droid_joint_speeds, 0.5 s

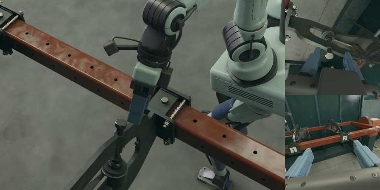R joints -38 -30 -30 117 53 59 81, 258 -113 1257, 33 94 -7, 94 -32 11, 94. L joints 41 -18 -34 81 -10 68 121, -20 637 1171, 3 42 -91, -33 86 39, 56. Torso joints 293. Camera -404 1113 1987, 38 -49 -78, -82 -57 -4

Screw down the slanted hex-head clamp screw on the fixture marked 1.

[0.00, 0.00, 0.00, 0.00, 0.00, 0.00, 0.00, 0.00, 0.00, 0.03, -0.01, -0.02, 0.02, 0.01, 0.03, 0.55, 0.000]
